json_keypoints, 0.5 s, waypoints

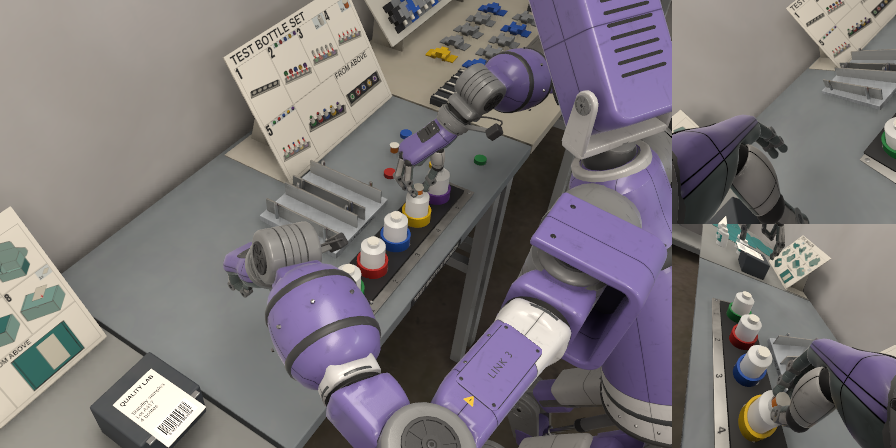R 416 -75 94, 0 0 -100, 64 76 0, 11, tips 15 33 124, 24 58 125, 6 59 125, -10 43 58. L 450 346 152, 0 0 -100, -96 27 0, 80, tips 15 1 124, 24 -94 126, 6 -94 125, -10 -40 66. Base. Camera -17 792 922, 42 -58 -70, -81 -58 -1
{"right": {"points": [416.3, -74.5, 213.7, 406.4, -86.6, 93.7, 426.3, -63.0, 93.7], "thumb": [15.2, 32.9, 124.4], "index": [24.0, 58.3, 125.4], "middle": [5.9, 59.1, 125.0], "ring": [-10.0, 42.6, 57.8]}, "left": {"points": [450.6, 345.3, 271.8, 402.5, 359.0, 151.9, 498.5, 332.5, 151.7], "thumb": [15.2, 0.6, 124.2], "index": [24.0, -93.7, 125.7], "middle": [6.1, -94.2, 125.4], "ring": [-9.9, -39.8, 65.7]}, "base": [0.0, 0.0, 0.000]}

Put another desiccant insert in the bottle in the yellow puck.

{"right": {"points": [415.9, -74.3, 211.0, 405.4, -87.1, 91.0, 426.5, -62.0, 91.0], "thumb": [15.1, 31.9, 124.3], "index": [24.0, 59.3, 125.4], "middle": [5.9, 60.1, 125.0], "ring": [-9.9, 42.4, 57.2]}, "left": {"points": [450.6, 345.3, 271.8, 402.7, 358.9, 151.9, 498.2, 332.5, 151.7], "thumb": [15.2, 0.5, 124.3], "index": [23.9, -93.0, 125.6], "middle": [6.1, -94.4, 125.4], "ring": [-9.9, -39.8, 65.8]}, "base": [-0.2, 0.2, 0.000]}
